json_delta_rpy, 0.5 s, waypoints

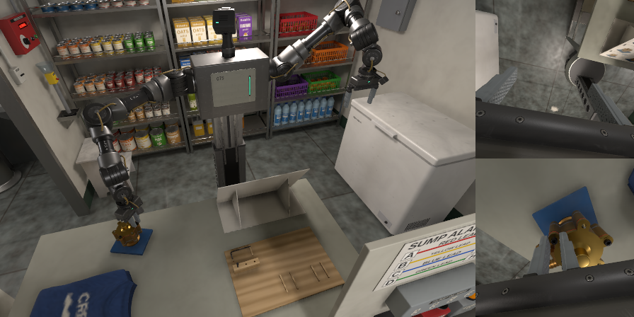R 461 -550 122, 0 0 -100, 82 -57 0, 16. L 371 518 482, 0 0 -100, 0 -100 0, 110. Base. Camera 1245 -260 1023, -76 18 -63, 26 97 -4

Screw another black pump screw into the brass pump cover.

{"right": {"position": {"x": -0.9, "y": -1.0, "z": -0.4}, "rotation": {"roll": 0.1, "pitch": -0.2, "yaw": 44.1}, "grip": 0.07}, "left": {"position": {"x": 0.0, "y": -0.1, "z": -0.1}}}
